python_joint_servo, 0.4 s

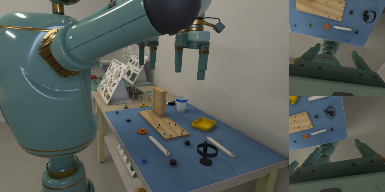R joints 129 60 -105 113 153 -121 94, 392 -286 369, 0 0 -100, 0 -100 0, 110. L joints 125 4 -97 95 151 -100 118, 352 -53 361, 0 0 -100, -2 -100 0, 101. Torso joints 412. Base. Camera 23 -808 486, 37 88 -30, 92 -39 2
right.servo_j([2.249, 1.039, -1.829, 1.978, 2.673, -2.103, 1.644])
right.gripper.move(0.110)
left.servo_j([2.180, 0.067, -1.694, 1.664, 2.644, -1.748, 2.053])
left.gripper.move(0.101)
torso.move(0.412)
base.move(0.000, 0.000, 0.000)

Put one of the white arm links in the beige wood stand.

left.servo_j([1.974, 0.088, -1.708, 1.694, 2.421, -1.723, 1.794])
left.gripper.move(0.052)
